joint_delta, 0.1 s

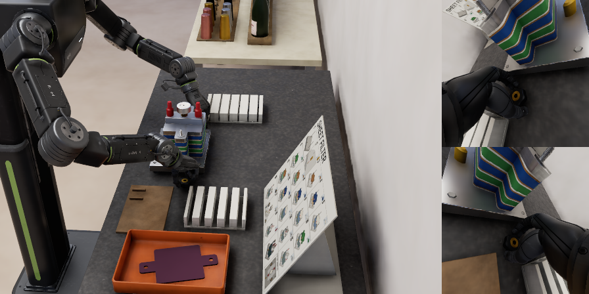R joints 43 52 -81 98 56 -30 1, 458 -168 820, 0 0 -100, 64 77 0, 39, tips 13 16 104, 20 68 105, 5 67 105, -8 34 55, -18 33 49. L joints 15 40 -40 98 51 -49 -18, 456 159 820, 0 0 -100, -65 76 0, 46, tips 13 -10 104, 20 -68 105, 5 -70 105, -9 -34 55, -18 -33 50. Torso joints 819. Base. Camera 698 -1558 1882, -8 83 -56, 100 8 -1

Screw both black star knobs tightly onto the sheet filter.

R500500500500500500500508t500493500i500501500m500502501r500501501l500500501 L500501500501500500501501t500501500i500499500m500500500r500500500l500500500 B500500500
